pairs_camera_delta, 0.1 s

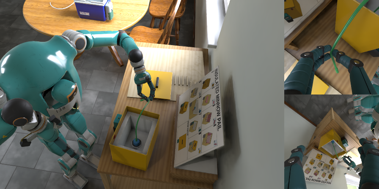R -261 154 805, 24 46 85, -60 -61 51, 126, tips 0 -75 146, 12 74 147, -12 74 147. L 34 19 1264, 29 92 27, -90 36 -24, 0, tips 0 9 147, 12 -8 148, -12 -8 148. Base. Camera 1942, 0 -64 -77

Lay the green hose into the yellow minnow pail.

R: position x=+0 y=+0 z=+0 | L: position x=-1 y=-14 z=-26 rotation rx=+6.0 ry=-5.1 rz=+1.0 thumb thumb_x=+0 thumb_y=-9 thumb_z=-3 index index_x=+0 index_y=+5 index_z=-2 middle middle_x=+0 middle_y=+6 middle_z=-2 | base forward=+0 left=+0 turn_left=+0.0
